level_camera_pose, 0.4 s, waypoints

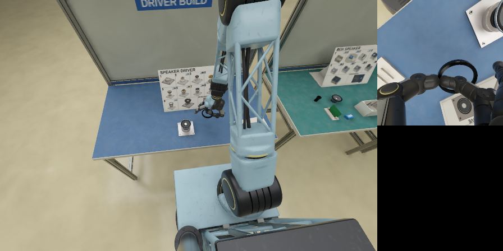R 157 807 580, 0 100 0, -88 0 47, 0, tips 0 -14 158, 30 106 170, 0 9 160, -30 107 170. Base. Camera 917, 0 85 52, 100 0 0
R539702395500600500412500547000t500500500i500500500m500500500r500500500 B500500500

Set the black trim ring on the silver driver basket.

R516702385500600500412500547000t500504498i500490505m500493496r500489505
